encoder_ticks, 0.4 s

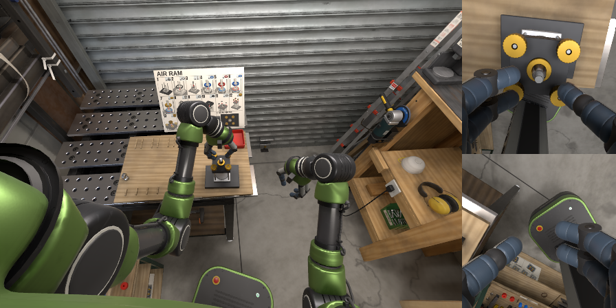R joints -13 2 125 28 -96 144, 459 -82 188, 0 0 -100, -50 -86 0, 29, tips 0 -24 145, 12 22 146, -12 22 147. L joints 4 11 117 40 -109 123, 512 186 198, 3 2 -100, 32 -95 -1, 33, tips 0 25 146, 12 -25 147, -12 -25 146. Torso joints 816. Base. Camera 102 20 859, 53 16 -83, 29 -96 0
1901,2075,3469,2369,952,3686,29,0,-24,145,12,22,146,-12,22,147,2092,2169,3375,2501,811,3452,33,0,25,146,12,-25,147,-12,-25,146,816,0,0,2048

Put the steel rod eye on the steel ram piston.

1894,2071,3477,2364,951,3692,29,0,-24,145,12,22,146,-12,22,147,2099,2164,3384,2506,806,3450,32,0,24,146,12,-24,147,-12,-24,146,816,-30,31,2131
